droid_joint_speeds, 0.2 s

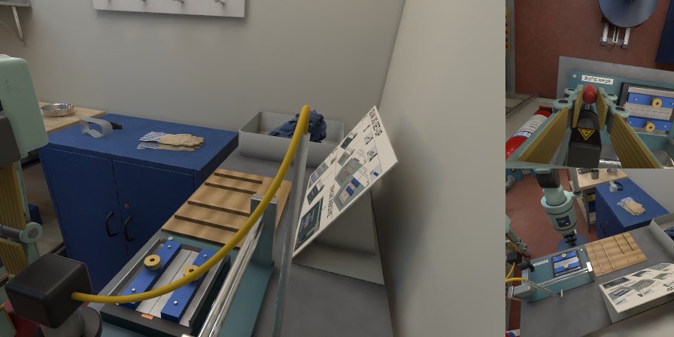R joints 22 22 118 0 40 -22, 610 -234 165, 0 0 -100, 0 100 0, 25. Torso joints 155. Camera 899 -373 439, -23 87 -44, 96 28 5

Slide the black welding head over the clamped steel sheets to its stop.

[-0.01, 0.00, 0.01, 0.00, -0.01, 0.02, 1.00, 0.000]
